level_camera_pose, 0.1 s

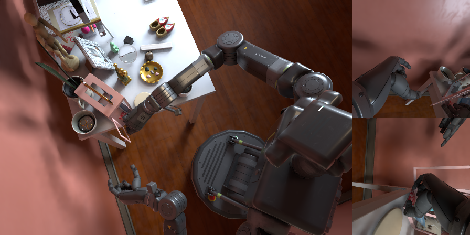R -182 993 210, -58 77 25, -40 0 -92, 22, tips 17 21 107, 17 72 108, 6 44 67, -10 41 60, -21 40 54. L -187 894 -11, -45 55 70, 84 -1 54, 52, tips 15 -1 124, 15 -92 125, 6 -44 74, -10 -40 66, -21 -39 59. Camera 1005, 0 98 21, 100 0 0
R454748303442577525460500408022t500500500i500500500m500500500r500500500l500500500 L453724247455555570584499554052t500500500i500500500m500500500r500500500l500500500

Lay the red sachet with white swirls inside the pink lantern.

R454749302442577525460500408019t500502499i500497499 L453724247455555570584500554052t501500500
